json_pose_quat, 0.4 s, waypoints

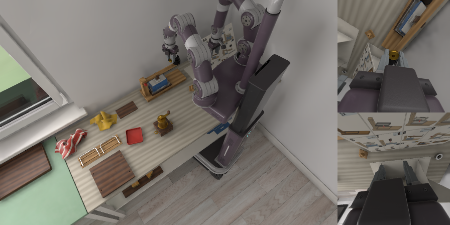R 302 -222 231, 0 0 -100, -13 -99 0, 52. L 464 38 272, 0 2 -100, 97 23 1, 27. Base. Camera -304 738 1345, 39 -32 -86, -71 -70 -7
{"right": {"position": [0.302, -0.222, 0.231], "rotation": [0.000, -0.998, 0.066, -0.001], "gripper": 0.052}, "left": {"position": [0.464, 0.038, 0.272], "rotation": [0.006, -0.622, -0.783, -0.010], "gripper": 0.027}, "base": [0.000, 0.000, 0.000]}

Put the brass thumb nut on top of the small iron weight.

{"right": {"position": [0.302, -0.222, 0.230]}, "left": {"position": [0.483, -0.027, 0.276], "rotation": [0.002, -0.587, -0.810, -0.008], "gripper": 0.016}}
